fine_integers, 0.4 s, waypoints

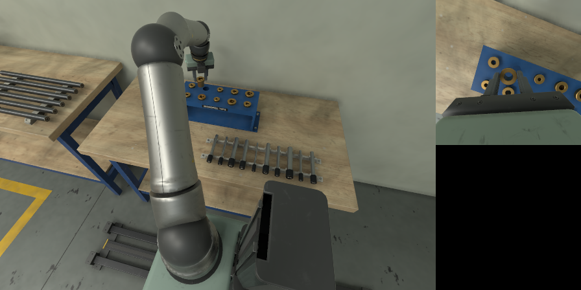R 210 -660 195, 12 -23 -97, -90 -43 -1, 38. Base. Camera -50 78 727, 14 -58 -80, -97 -24 0
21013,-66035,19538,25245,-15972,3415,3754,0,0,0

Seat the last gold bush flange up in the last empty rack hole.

18985,-67131,18004,25154,-16086,3390,0,1,-2,1
